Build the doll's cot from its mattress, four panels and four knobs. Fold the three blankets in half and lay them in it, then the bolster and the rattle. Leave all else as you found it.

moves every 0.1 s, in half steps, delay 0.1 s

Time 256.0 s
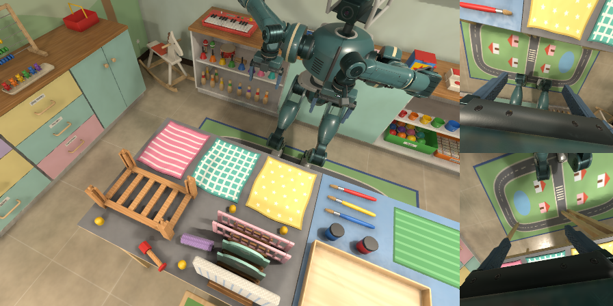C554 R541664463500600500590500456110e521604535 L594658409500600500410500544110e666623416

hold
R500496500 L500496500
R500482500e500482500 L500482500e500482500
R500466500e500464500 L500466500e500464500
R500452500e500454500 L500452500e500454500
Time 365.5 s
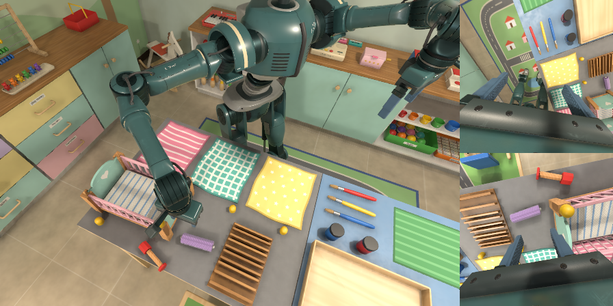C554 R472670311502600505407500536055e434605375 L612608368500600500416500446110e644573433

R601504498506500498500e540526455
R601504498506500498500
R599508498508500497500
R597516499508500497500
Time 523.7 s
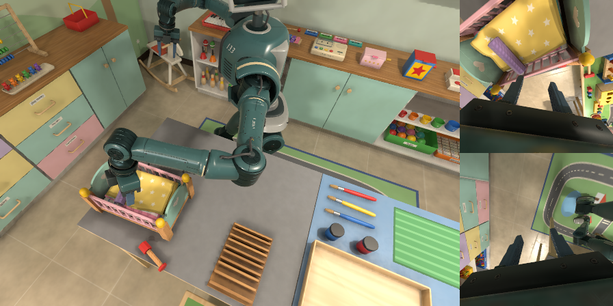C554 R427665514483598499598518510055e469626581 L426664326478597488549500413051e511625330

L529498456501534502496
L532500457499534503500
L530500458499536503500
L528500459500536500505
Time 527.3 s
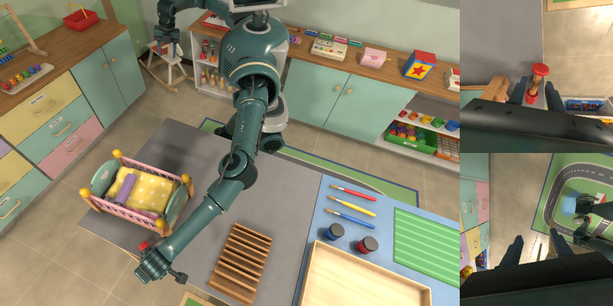C554 R427665514483598499598517510055e469626581 L442708292475594523434501425037e506632331

hold
hold
hold
L500500500500500500492
hold
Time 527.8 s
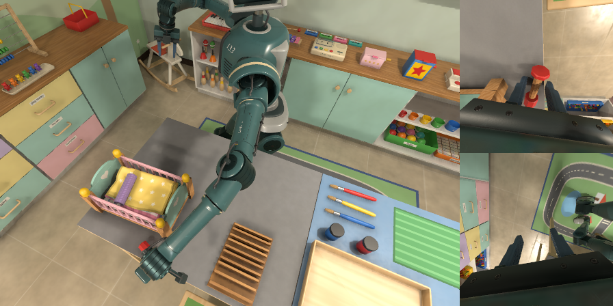C554 R427665514483598499598518510055e469626581 L442710292475594523434500425037e504633331

hold
L500500500500500500492
hold
L500500500500500500492
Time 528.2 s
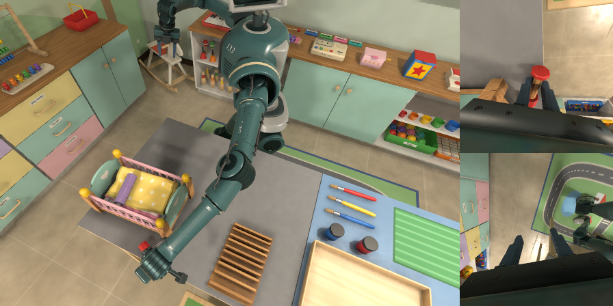C554 R427665514483598499598518510055e469626581 L442710292475594523434500425021e504633331

hold
L500500500500500500494
hold
L500500500500500500494
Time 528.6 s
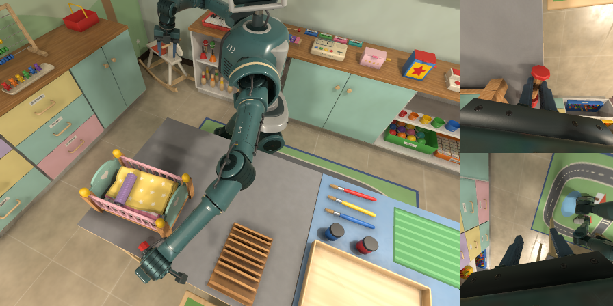C554 R427665514483598499598518510055e469626581 L442710292475594523434500425014e504633331

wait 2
L505468496
L508436493
L510418492
L507420496
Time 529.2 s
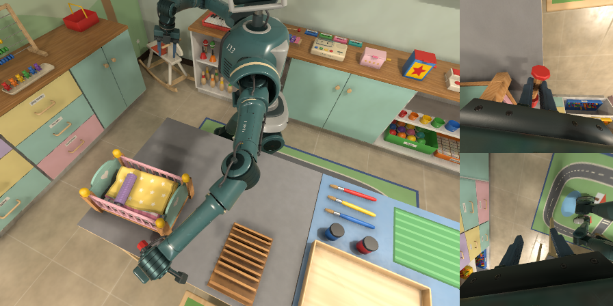C554 R427665514483598499598518510055e469626581 L443702291475594523434500425014e508631330

L506422498
L505422503500500500500
L506420506
L506422511
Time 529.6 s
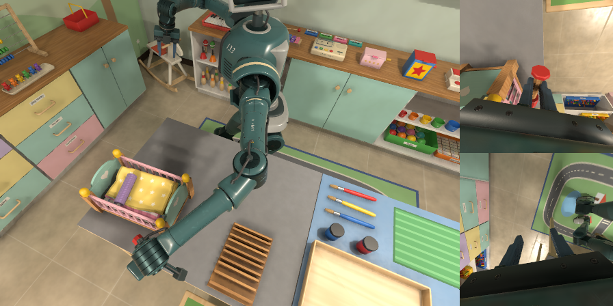C554 R427665514483598499598517510055e469626581 L445685291475594522434500425014e513628329

L503426520500498500500
L498432532
L495440546500496500500
L490452558503494501500
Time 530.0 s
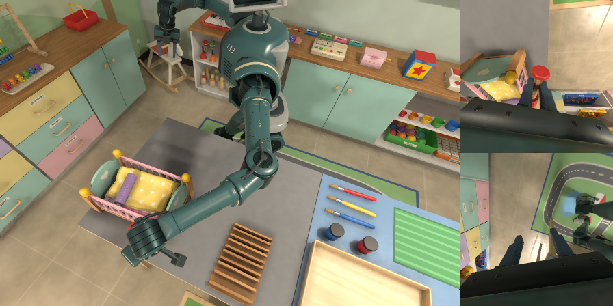C554 R427665514483598499598518510055e469626581 L445669297474594522435500424014e518627329

L487470568503494501500
L485486573502496499500
L484500577500496500500
L482504578501494502500
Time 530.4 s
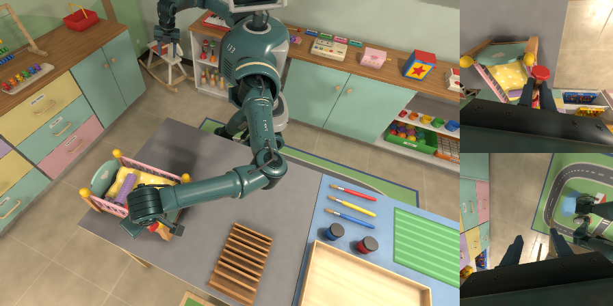C554 R427665514483598499598517510055e469626581 L442664311474594521438500422014e524628329

L481508576
L481512574502496499500
L484522571
L486534566e503506501
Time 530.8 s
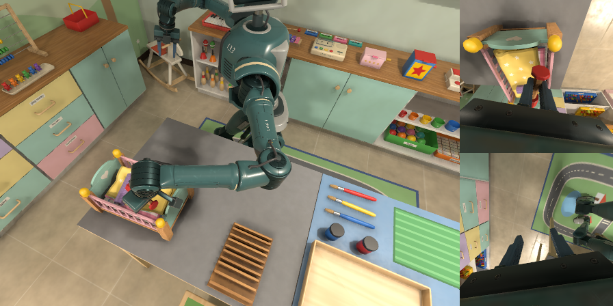C554 R427665514483598499598517510055e469626581 L438667329473594520441500419014e526628329

Re498504501 L490552550e503510501
L494566534
L497572516
L501572504
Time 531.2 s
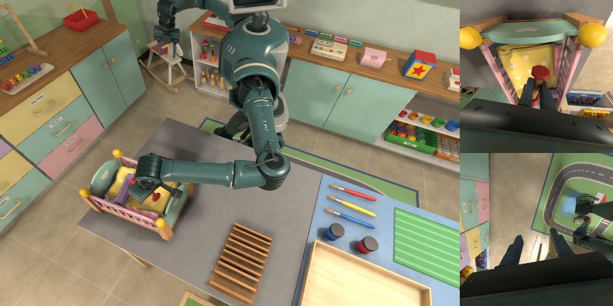C554 R427665514483598499598518510055e469627581 L437678337473594520441500419014e526629329

L500546500
L500516500
hold
hold
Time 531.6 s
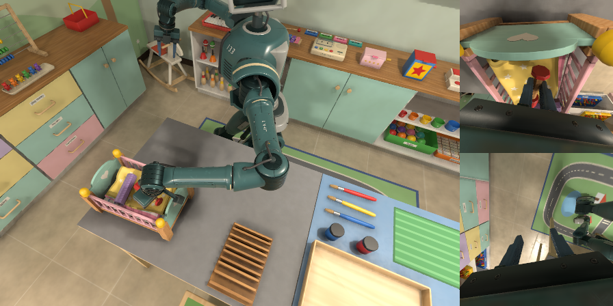C554 R427665514482598499598518510055e469627581 L437686337473594520441500419014e526629329

L501506502
L501512504
L503514503
L503514503
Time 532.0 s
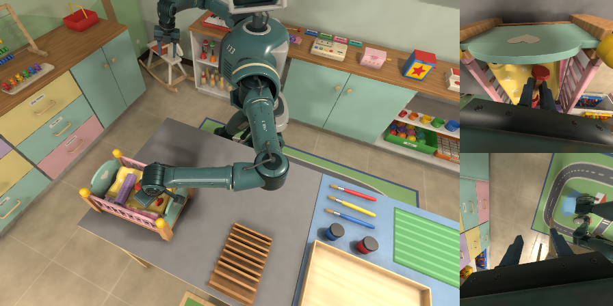C554 R427665514483598499598518510055e469627581 L437688338473594520441500419014e526629329

L503516503
L501516504
L501510504
hold
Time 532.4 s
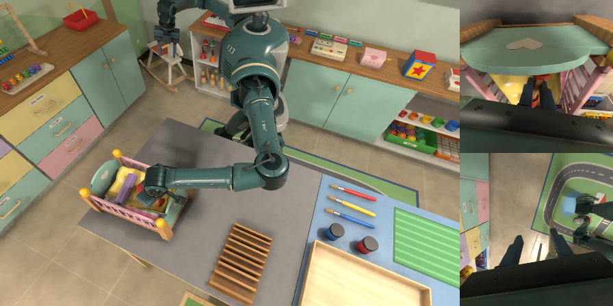C554 R427665514483598499598518510055e469627581 L437690338472594520441500419014e527629329

hold
hold
L500502500500500500508
hold
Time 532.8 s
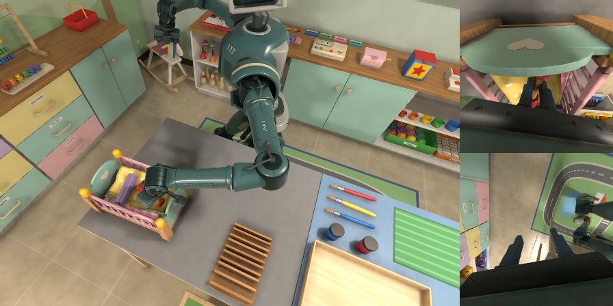C554 R427665514483598499598518510055e469627581 L437690338472594520441500419014e527629329

L500500500500500500515
L500500500500500500509
hold
hold
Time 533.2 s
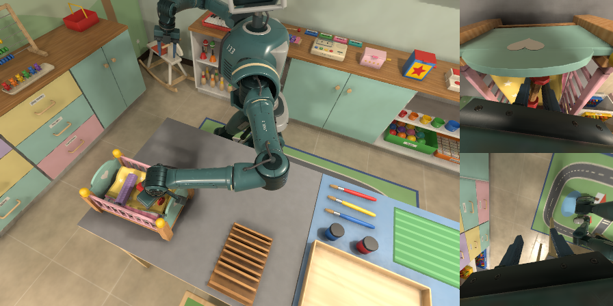C554 R427665514483598499598518510055e469627581 L437691338472594520441500419023e527629329

hold
hold
L500500500500500500512
hold
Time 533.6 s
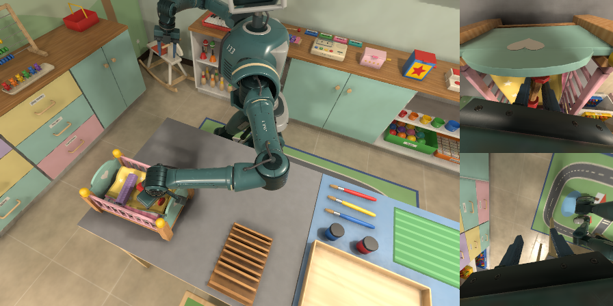C554 R427665514483598499598518510055e469627581 L437690338472594520441500419023e527629329

hold
hold
hold
hold
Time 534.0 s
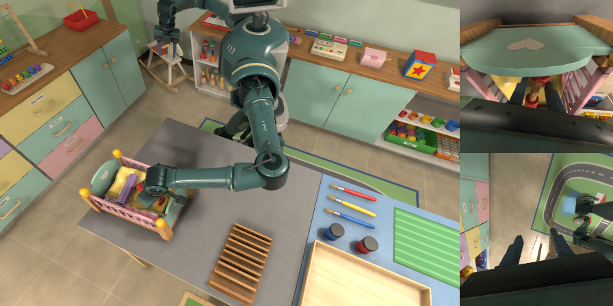C554 R427665514483598499598518510055e469627581 L437690338472594520441500419035e527629329

hold
L500468500500500500505
L502436499500500500513
L505422503499500498500
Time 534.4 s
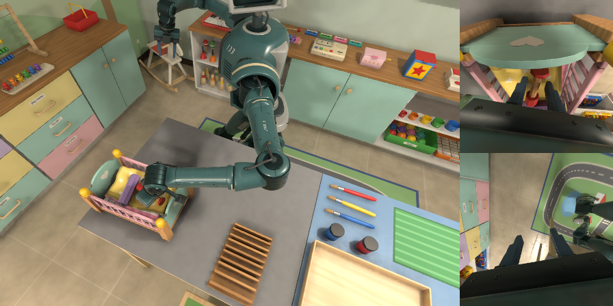C554 R427665514483598499598518510055e469627581 L437684338472594520441500419045e528629329

L508424506499500496514
L513428513496502495500
L522432522496504493515
L530438532495506491500
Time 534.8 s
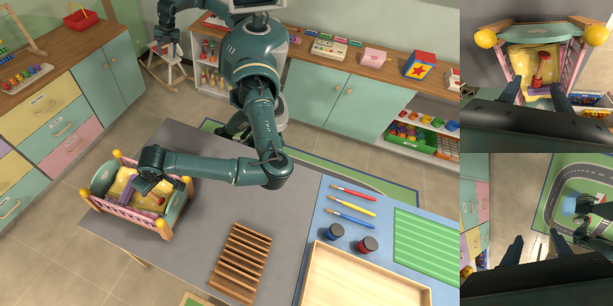C554 R427665514483598499598518510055e469627581 L440670340475595518440500420063e528628329

L538446536495508491516
L543456540493508492500
L547462545493508492513
L550468548495508491500
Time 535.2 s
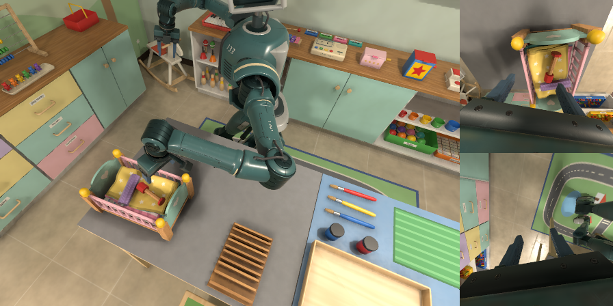C554 R427665514483598499598517510055e469627581 L448659348481597515436499423088e529628330

L551472550496508493510
L553478552496508493500
L555486551496508493508
L556492553496510493500
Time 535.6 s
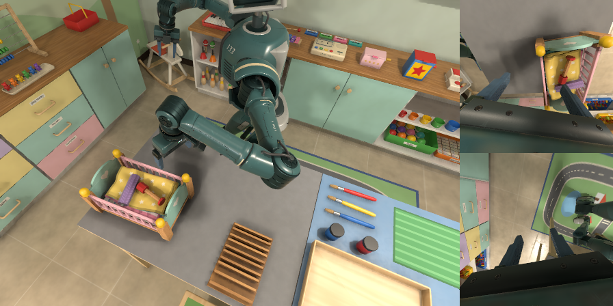C554 R427665514483598499598518510055e469627581 L460654359487598512432499427106e532628330

L553494550496510495500
L532496531
L512500511501502497500
hold
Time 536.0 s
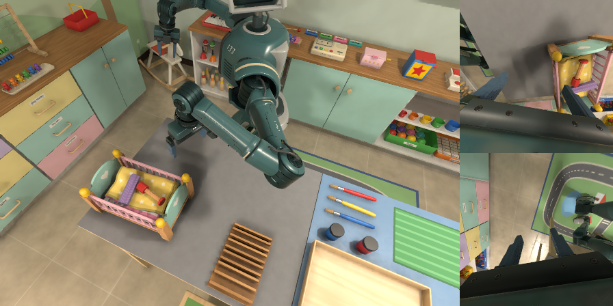C554 R427665514483598499598518510055e469627581 L468653367490599509428499431110e535629330

hold
R500500500500500500514 L480502541499512498500
R500500500500500500527 L462504581497524499500
L454506596497530499500
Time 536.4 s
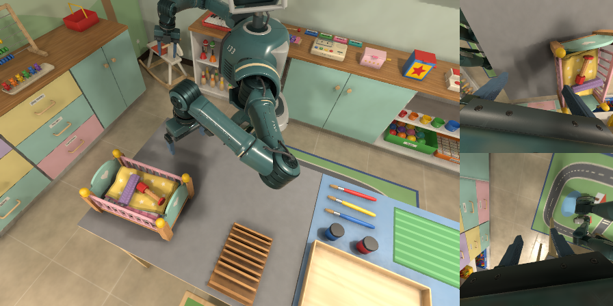C554 R427665514482598499598518510061e469627581 L466653372492599510424500435110e531628330

R500500500500500500531 L456506595497530499500
L456506595497530499500
R500500500500500500526 L456506593497528499500
L456506593499528498500e382484538
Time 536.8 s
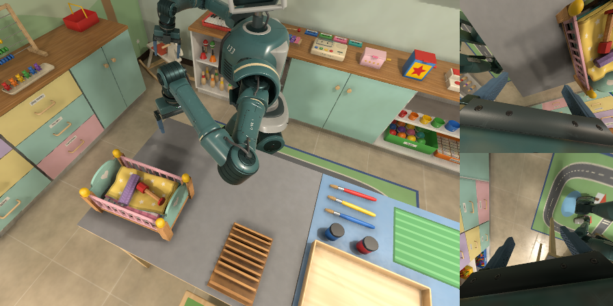C554 R427665514482598499598518510097e469627581 L456654392495600509411500453110e505625331

L458506588499528498500
L474504555500518500500
L492502520
hold
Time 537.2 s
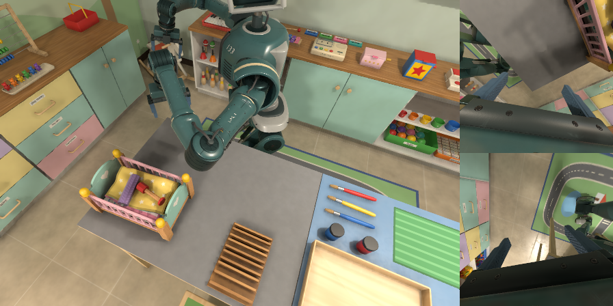C554 R427666514483598499598517510110e469627581 L449655407498600508405500468110e484622339

hold
hold
B498497500
B494491500
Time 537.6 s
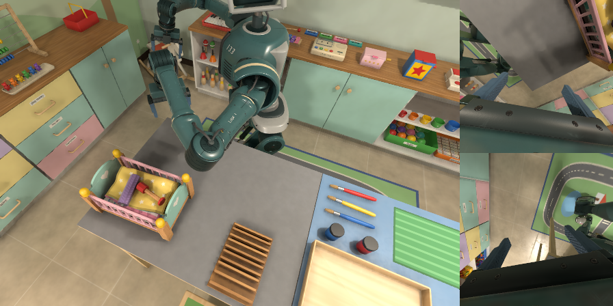C554 R427665514482598499598518510110e469627581 L449655407497600509405500468110e484622338

B490485500
B487479500
B484474500
B481469500
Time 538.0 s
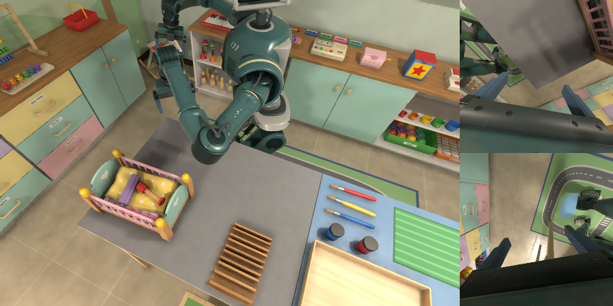C554 R431665521483598499598517510110e472627587 L454655414497600509405500468110e487622344

B479467500
B477465500
B477465500
B478465500
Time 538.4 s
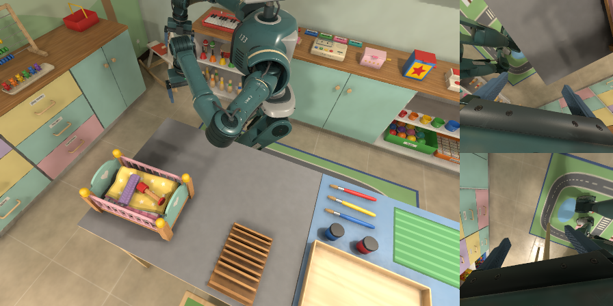C554 R440665536483598499598517510110e481627601 L463655429497600509405500468110e496622358

B479466500
B480469500
B483474500
B486478500
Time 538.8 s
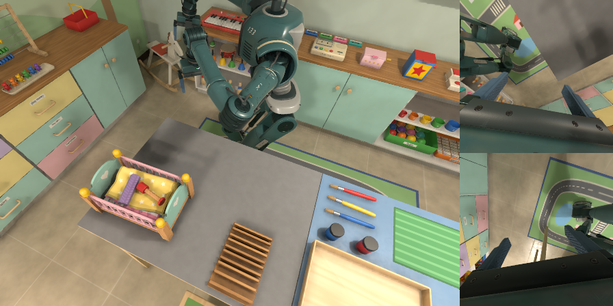C554 R449665550482598499598518510110e489627615 L471655443497600509405500468110e505622373

B490483500
B493490500
hold
hold
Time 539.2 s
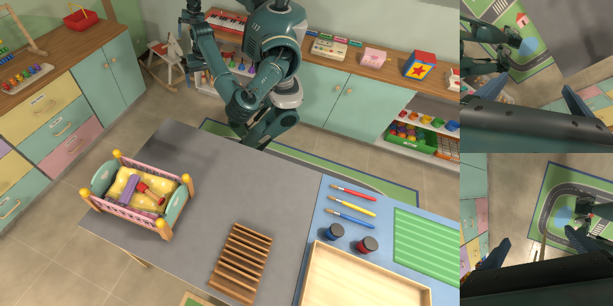C554 R453665557482598499598518510110e494627623 L475655449497600508405500468110e509622380

hold
hold
hold
hold
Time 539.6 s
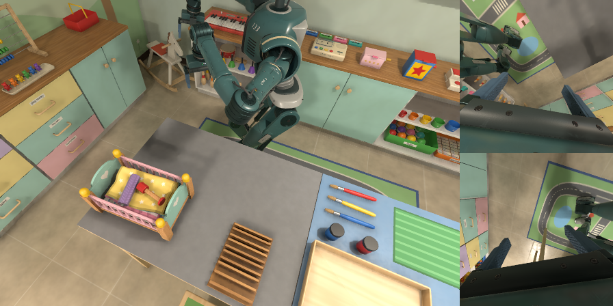C554 R453665556482598499598518510110e494627623 L475655449497600509405500468110e509622380

hold
hold
hold
hold
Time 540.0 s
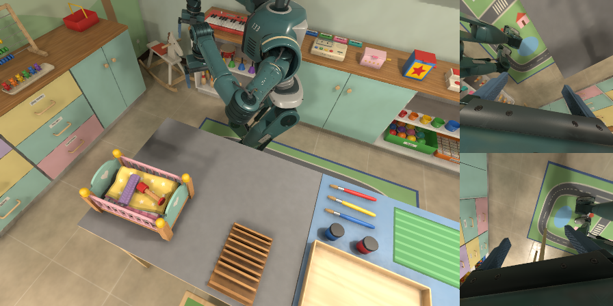C554 R453665556482598499598518510110e494627623 L475655449497600509405500468110e510622380

hold
hold
hold
hold
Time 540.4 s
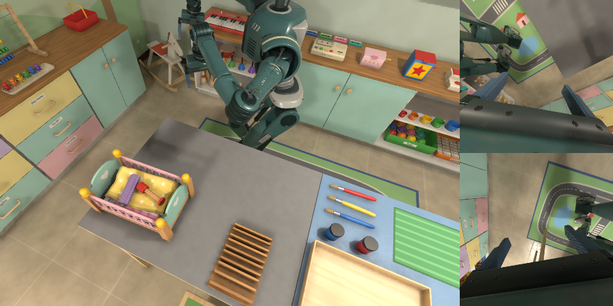C554 R453665556482598499598518510110e494627623 L475655449497600509405500468110e510622380

done
